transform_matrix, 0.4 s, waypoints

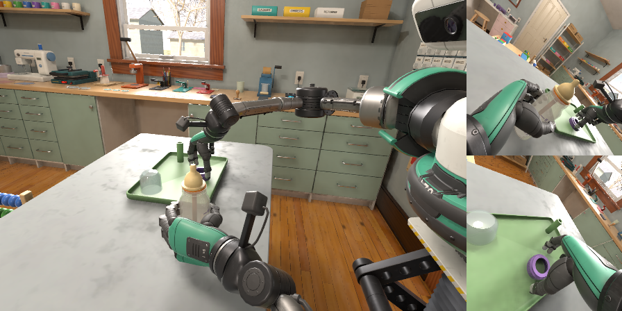R 612 -248 839, 0 0 -100, 67 -75 0, 80, tips 15 -1 125, 23 94 125, 6 93 125, -10 41 66, -21 39 60. L 550 14 883, 23 -96 -18, -97 -23 -2, 47, tips 16 -14 124, 21 -75 125, 5 -76 125, -13 -78 121, -28 -87 110. Base. Camera 423 410 1174, 13 -91 -39, -99 -16 5
right matrix: 0.746 0.666 -0.001 0.612 0.666 -0.746 0.001 -0.248 0.000 -0.002 -1.000 0.839; gripper: 0.080; thumb: 0.015 -0.001 0.125; index: 0.023 0.094 0.125; middle: 0.006 0.093 0.125; ring: -0.010 0.041 0.066; little: -0.021 0.039 0.060
left matrix: 0.026 -0.972 0.233 0.550 -0.179 -0.233 -0.956 0.014 0.984 -0.017 -0.180 0.883; gripper: 0.047; thumb: 0.016 -0.014 0.124; index: 0.021 -0.075 0.125; middle: 0.005 -0.076 0.125; ring: -0.013 -0.078 0.121; little: -0.028 -0.087 0.110
base: 0.000 0.000 0.000

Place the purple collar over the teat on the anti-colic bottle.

right matrix: 0.745 0.667 0.000 0.612 0.667 -0.745 0.002 -0.247 0.002 -0.001 -1.000 0.823; gripper: 0.067; thumb: 0.015 0.008 0.125; index: 0.023 0.089 0.126; middle: 0.006 0.088 0.125; ring: -0.010 0.041 0.065; little: -0.021 0.039 0.059
left matrix: 0.033 -0.972 0.233 0.551 -0.181 -0.235 -0.955 0.015 0.983 -0.011 -0.184 0.880; gripper: 0.033; thumb: 0.016 -0.049 0.115; index: 0.020 -0.055 0.121; middle: 0.005 -0.062 0.121; ring: -0.013 -0.073 0.121; little: -0.028 -0.088 0.110
